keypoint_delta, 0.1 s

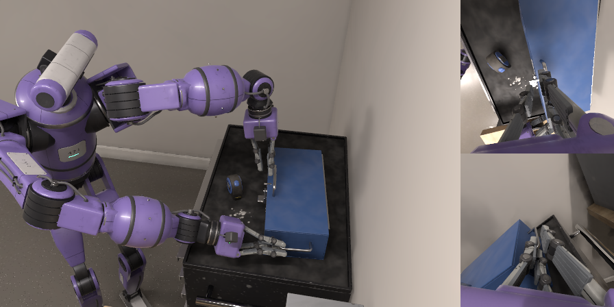R 124 914 734, 97 26 -5, -24 78 -58, 3. L 101 815 959, 13 99 -11, 99 -14 -10, 18. Camera 1955, 0 63 78, 100 0 0

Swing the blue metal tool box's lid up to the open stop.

R500501500498504498500497503 L522504509515493478480498481
